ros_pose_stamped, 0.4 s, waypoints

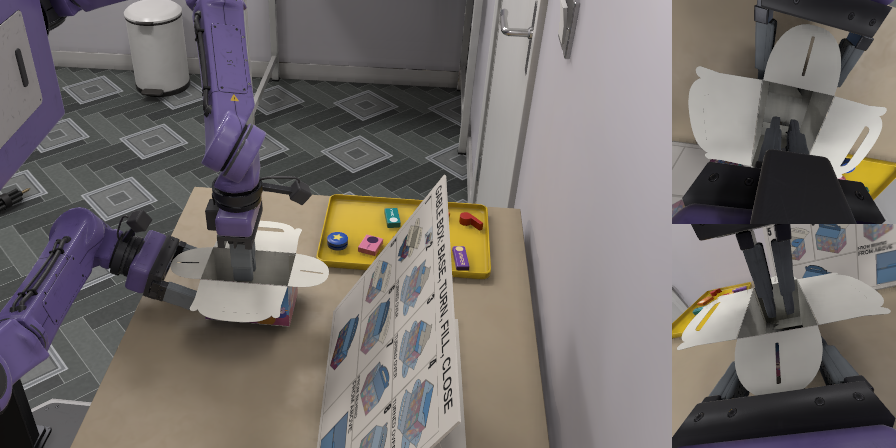R 408 -29 47, 94 0 -35, 0 -100 0, 77. L 461 -34 89, 0 0 -100, -4 100 0, 12. Base. Camera 706 -917 837, -10 80 -59, 99 12 0
right_pose: {position: {x: 0.4076, y: -0.0295, z: 0.0468}, orientation: {x: 0.820, y: 0.003, z: 0.572, w: 0.001}}
right_gripper: {position: 0.0774}
left_pose: {position: {x: 0.4607, y: -0.0336, z: 0.0894}, orientation: {x: -0.018, y: 1.000, z: 0.000, w: 0.001}}
left_gripper: {position: 0.0124}
base: {forward: 0.0000, left: 0.0000, turn_left: 0.000}

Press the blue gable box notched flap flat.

right_pose: {position: {x: 0.4079, y: -0.0295, z: 0.0387}, orientation: {x: 0.820, y: 0.003, z: 0.572, w: 0.001}}
right_gripper: {position: 0.0752}
left_pose: {position: {x: 0.4669, y: -0.0345, z: 0.1023}, orientation: {x: -0.182, y: 0.983, z: 0.001, w: 0.001}}
left_gripper: {position: 0.0160}
